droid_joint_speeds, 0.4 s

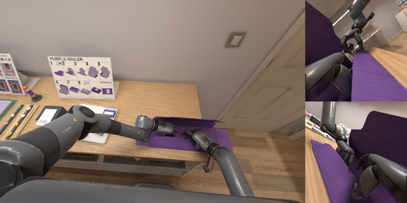R joints -28 18 -9 109 73 -32 -69, 411 -183 880, 38 28 -88, 71 52 47, 22, tips 17 21 107, 26 74 109, 6 44 75, -13 40 66. L joints 51 19 -115 59 38 34 20, 438 -97 833, 1 -48 -88, -2 88 -48, 0, tips 23 -44 81, 24 -50 125, 6 -44 75, -13 -40 67. Torso joints 858. Base. Camera 122 6 1604, 59 4 -81, 8 -100 0

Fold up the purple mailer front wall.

[0.07, -0.01, -0.01, -0.07, 0.00, 0.01, 0.00, 0.74, 0.000, -0.003, 0.001, 0.000, 0.000, 0.000, 0.000, 0.000, 0.000, 0.000, 0.000, 0.000, 0.00, 0.00, 0.00, 0.00, 0.00, 0.00, 0.00, 1.00, 0.000, 0.000, 0.000, 0.000, 0.000, 0.000, 0.000, 0.000, 0.000, 0.000, 0.000, 0.000, 0.000, 0.000, 0.000, 0.000]
